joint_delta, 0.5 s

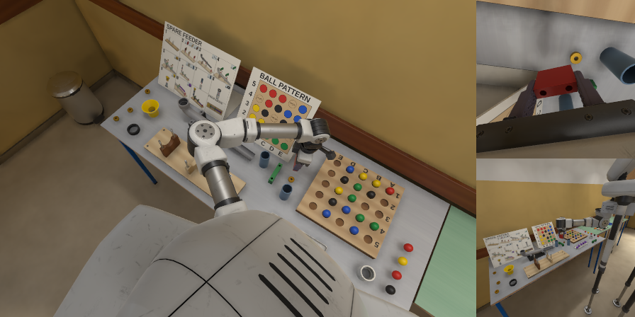R joints -50 91 101 112 95 84 20, 696 -23 859, 0 9 -100, -99 -12 -1, 58. Torso joints 668. Base. Camera 188 20 1770, 42 18 -89, 37 -93 -1

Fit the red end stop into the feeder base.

R276536515696524475634490 T498 B500500500
